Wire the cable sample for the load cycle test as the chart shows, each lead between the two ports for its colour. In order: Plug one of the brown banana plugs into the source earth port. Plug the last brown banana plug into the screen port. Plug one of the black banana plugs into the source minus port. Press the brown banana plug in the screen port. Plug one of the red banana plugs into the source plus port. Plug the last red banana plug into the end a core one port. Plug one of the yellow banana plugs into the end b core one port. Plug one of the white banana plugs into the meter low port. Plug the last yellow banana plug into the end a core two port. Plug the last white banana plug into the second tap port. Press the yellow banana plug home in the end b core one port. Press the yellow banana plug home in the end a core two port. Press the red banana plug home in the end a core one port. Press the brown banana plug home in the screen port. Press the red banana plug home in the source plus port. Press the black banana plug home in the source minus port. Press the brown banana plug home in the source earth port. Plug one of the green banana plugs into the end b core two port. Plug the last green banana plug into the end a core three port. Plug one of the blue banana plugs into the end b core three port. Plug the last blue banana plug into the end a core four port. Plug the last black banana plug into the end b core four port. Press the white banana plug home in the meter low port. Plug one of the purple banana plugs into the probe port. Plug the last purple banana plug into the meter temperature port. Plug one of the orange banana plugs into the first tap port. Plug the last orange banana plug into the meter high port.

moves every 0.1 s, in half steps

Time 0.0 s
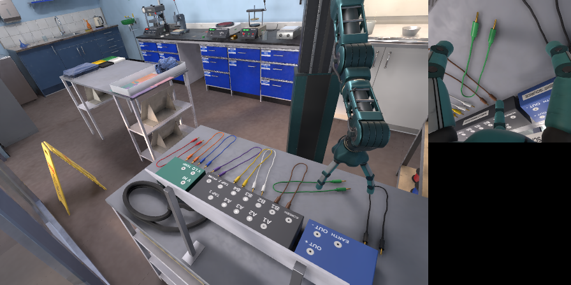C537 R585646373500600500477500403148t500416653i573542653m427542653e594563416

hold
B501500495
B504500483
B509500467
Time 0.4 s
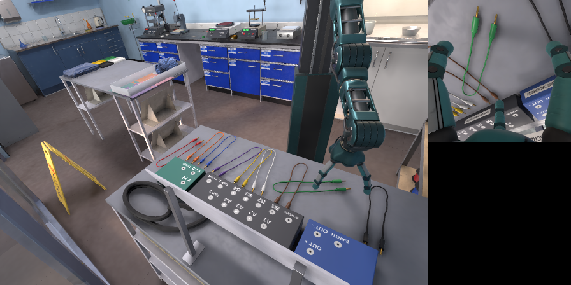C537 R581645374500600500474500403148t500416653i573542653m427542653e593563416

R496502500 B513499452
B516499440
B518499433
R498500500 B519499431
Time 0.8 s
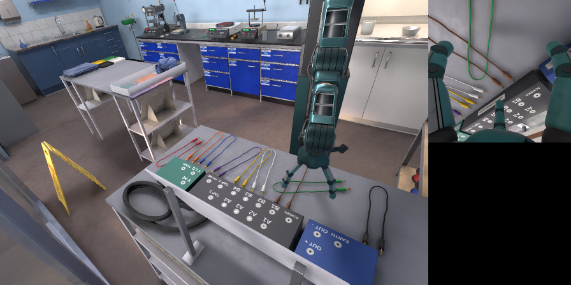C537 R555646375500600500457500410148t500416653i573542653m427542653e576563414

B518499432
R500498502 B516499437
B514499447
B511499460
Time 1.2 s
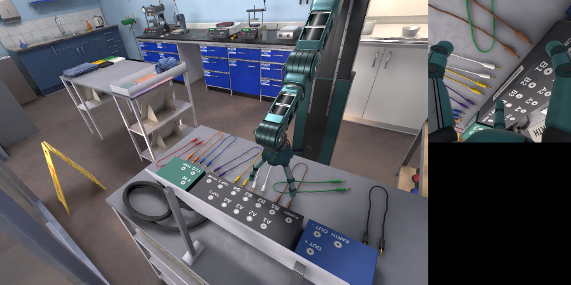C537 R533646381500600500443500418148t500416653i573542653m427542653e557563417

R502500498 B507500476
hold
R506498498
hold
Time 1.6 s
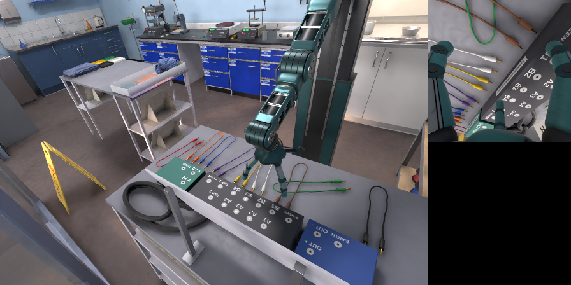C537 R528646382500600500440500420148t500416653i573542653m427542653e553562417

hold
hold
hold
R493506481491508507500t500504500i497498500m503498500
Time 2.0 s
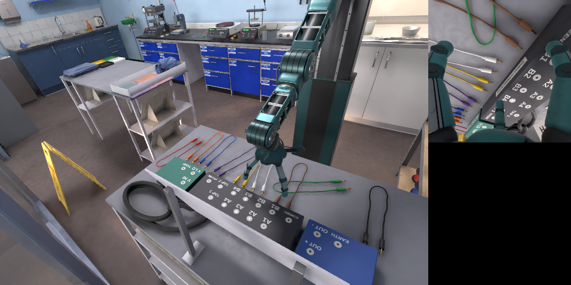C537 R527646382500600499439499421148t500416653i573542653m427542653e553563417

R493508467481514517500t500509500i492495500m508495500
R493504463476518520500t500512500i490494500m510494500
R495500463476520520500t500510500i491495500m509495500
R495496465475520518500t500507500i491495500m509495500
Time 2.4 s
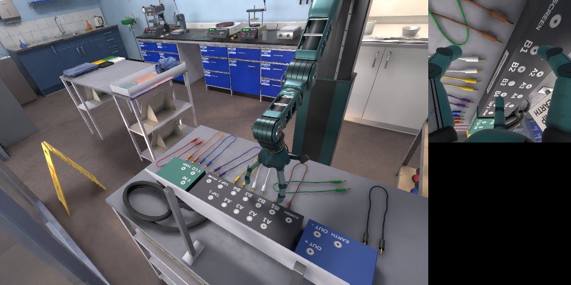C537 R525646373484597484431477432125t500429653i561535653m439535653e559573423

R496494470475518516500t500505500i491495500m509495500
R498490474475518514500t500505500i491495500m509495500
R502486474475520512500t500506500i491495500m509495500
R506480478473520510500t500507500i490495500m510495500
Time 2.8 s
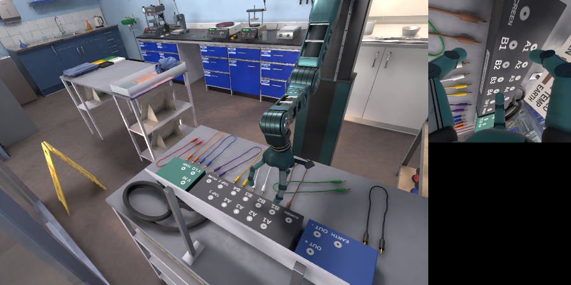C537 R525644367471591470425459448103t500436653i550529653m450529653e565581429

R508476481473520510500t500508500i490494500m510494500
R507474485473520510500t500508500i490494500m510494500
R509472489473520508500t500508500i490494500m510494500
R513468491472520504500t500508500i490494500m510494500
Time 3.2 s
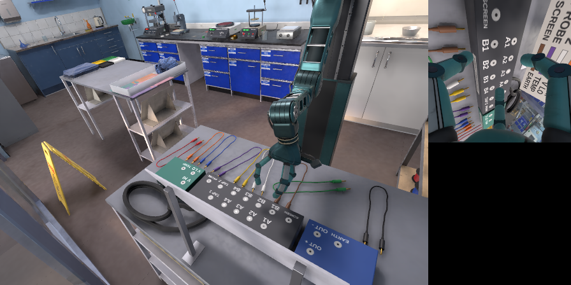C537 R526637364460581458422446470078t500447653i538522653m462522653e571588436

R519464493470520504500t500508500i489494500m511494500
R520460498472520502500t500511500i489494500m511494500
R522458504472520500500t500512500i489493500m511493500
R526454506470518500500t500513500i490494500m510494500
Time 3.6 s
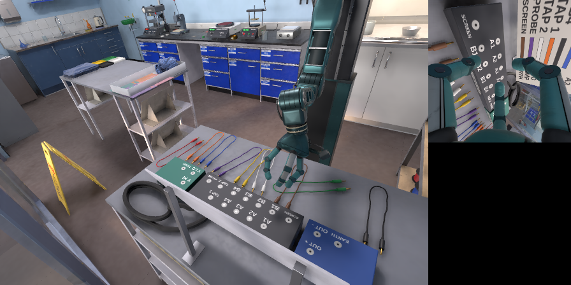C537 R531628363452571448420441494049t500460653i525515653m475515653e577593445

R527452510470518498500t500513499i494497499m506497499
R529450514470516496500t500513499i497498499m503498499
R531450518470516494500t500503499i495497498m505497498
R534448521470516494500t500508497i485492494m515492494
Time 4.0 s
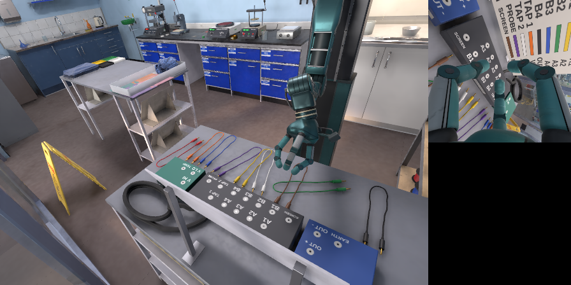C537 R537617366447560440418445517031t500472652i519511652m481511652e584597455

R536444523471514492500t500503500i500500501m500500501
R540440527469512490500t500502501
R538444529471512490500t500501502
R525466520482508495500
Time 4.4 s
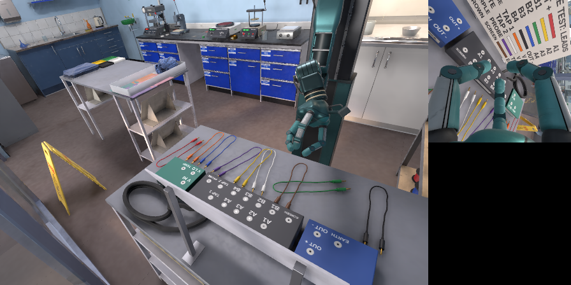C537 R545604372445551434417457535029t500476652i519511653m481511653e590600465

R508488507i501501500m499501500
hold
hold
hold
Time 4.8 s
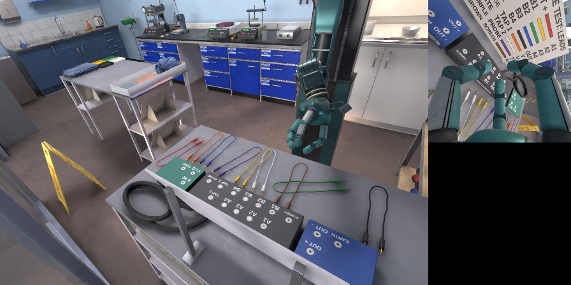C537 R545604372445550434417457536030t500477653i520512653m480512653e591600466

hold
R502502502
R500510500e500510500
R500522500e500524500
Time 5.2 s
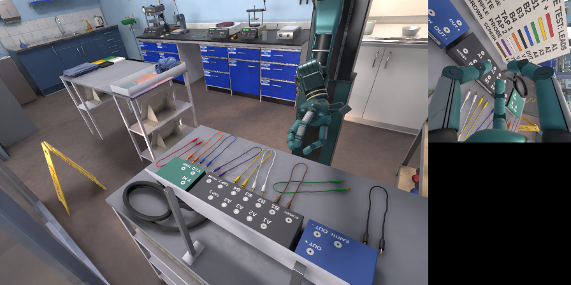C537 R545605372445550434417457536030t500477653i520512653m480512653e591601467

R500534500e500536500
R500542500e500540502
R500552500e502542504
R500550500e502542504
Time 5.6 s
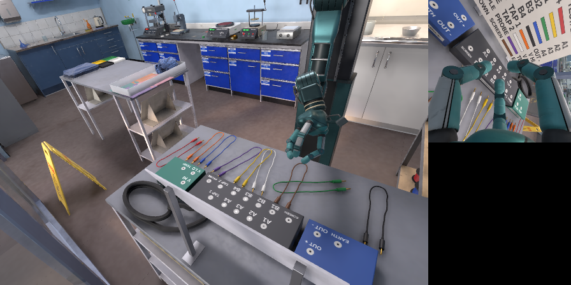C537 R546616372445550434417457536030t500477653i520512653m480512653e592609467

R500544500e500542502
R500540500e500542500
R500540500e500542500
R500542500e500542500
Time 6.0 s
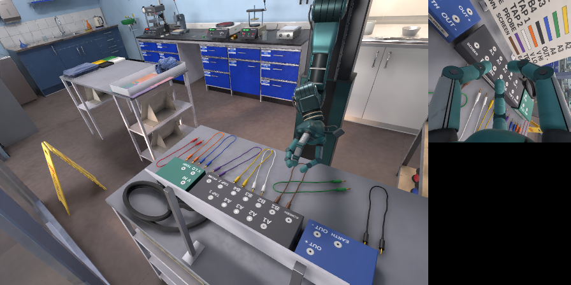C537 R546625372445550434417457536030t500477653i520512653m480512653e592618467

R500542500e500542500
R500540500e500542500
R500540500e500542500
R500540500e500542500
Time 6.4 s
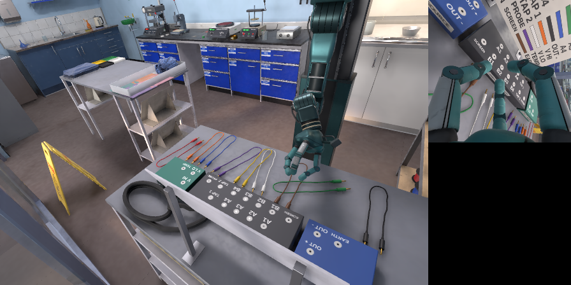C537 R546634372445550434417457536030t500477653i520512653m480512653e592627467

R500540500e500542500
R500542500e500542500
R500542500e500542500
R500540500e500542500
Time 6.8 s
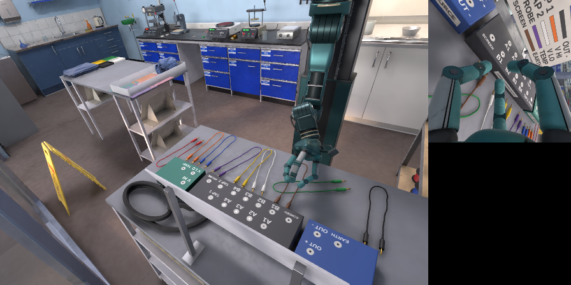C537 R546643372445550434417457536030t500477653i520512653m480512653e592636467

R500540500e500542500
R500540500e500542500
R500534500e498542496
R500524500e496536494
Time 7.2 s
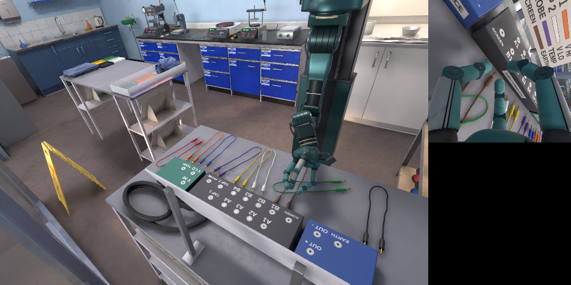C537 R546650372445550433417457536030t500477653i520512653m480512653e592645467

hold
R500504500
hold
hold
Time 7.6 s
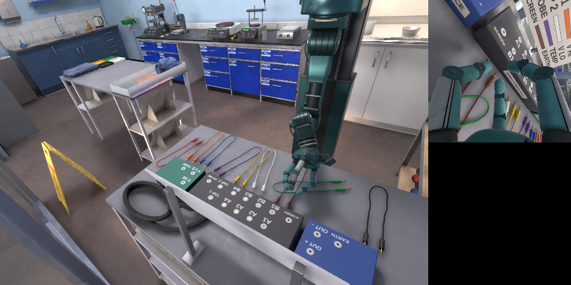C537 R546651372445550434417457536030t500477653i520512653m480512653e591648467

hold
R492518493502498498500t500501500i499500500m501500500
R487532485t500504499i494497498m506497498
R485538481502496498500t500502500i498499500m502499500
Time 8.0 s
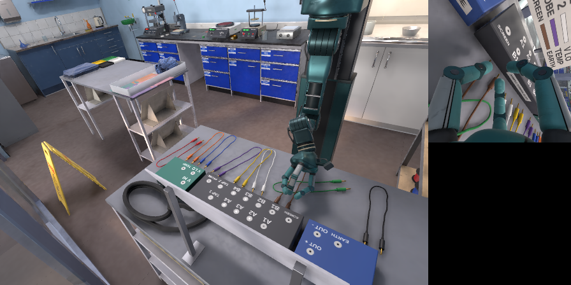C537 R544656370446551433417457535024t500479652i518510652m483510652e591647466

R487536483502496496500t500504499i495497498m505497498
R491530491t500508497i491495496m509495496
R496524498502500500500t500500501i501501501m499501501
R502524500t500497501
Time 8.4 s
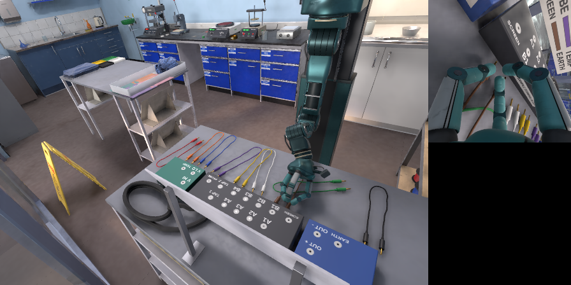C537 R542661368447553433416458533013t500484651i512507650m488507650e590647465

R502522500
R502514502
hold
hold
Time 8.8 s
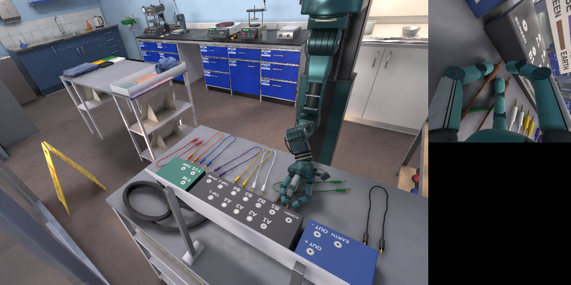C537 R543664368447553434416457533024t500479652i518510653m482510653e591648466

hold
hold
R498504498
R498506498
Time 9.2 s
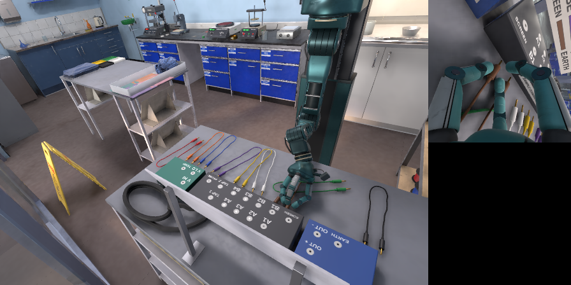C537 R542665368447553434416457533024t500479652i518510653m482510653e591647466

R498508500
R498508500
hold
hold
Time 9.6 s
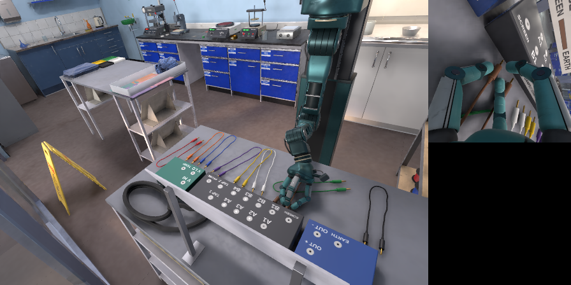C537 R542666368447553434416457533024t500479652i518510653m483510653e591647466

hold
hold
R500504500
R500506500
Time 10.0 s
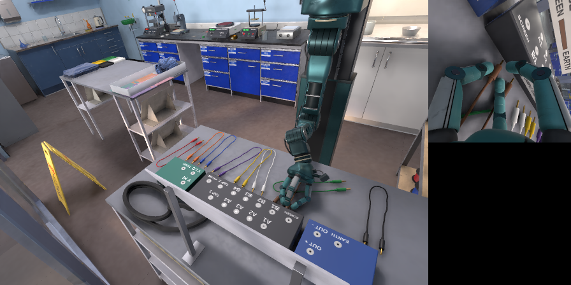C537 R542666368447553434416457533024t500480652i518510653m483510653e591647466

hold
Rm499500500
Rt500499501
hold
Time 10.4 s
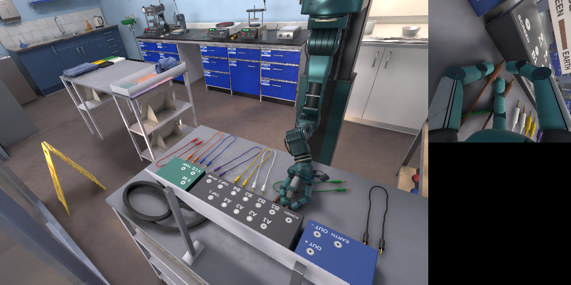C537 R542666368447553433416457533023t500480652i518510653m483510652e591648466

hold
Rt500502501i497498500m502499500
Rt500504500i495497500m504498500
Rt500505500
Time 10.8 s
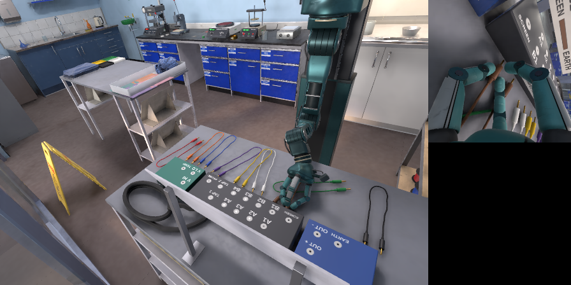C537 R542666368447553434416457533017t500484652i515508653m485509652e591648466

Rt500505500i495497500m504498500
Rt500502500i495497499m504498500
Rt500499500i495497500m499500500
Ri495497500
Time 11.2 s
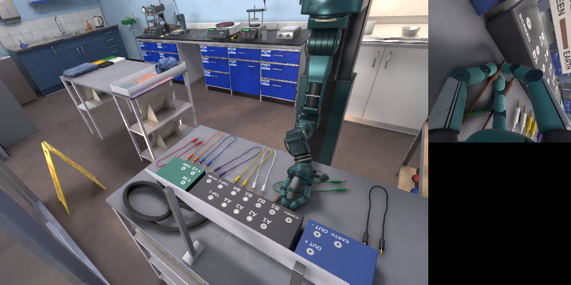C537 R542666368447553434416457533011t500485653i509505653m487508653e591648466

Ri496497500
Ri495497500
Ri495497500
Ri495497499
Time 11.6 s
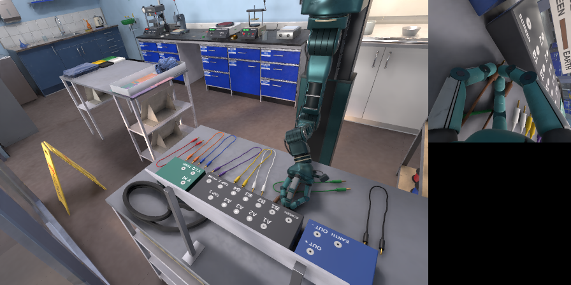C537 R542666368447553434416457533008t500485652i505503654m486508652e591648466

Rt500506498i492496495m507496497
R500498498
R500494498i493496495m507496497
R500492498t500506497i492496495m507496496
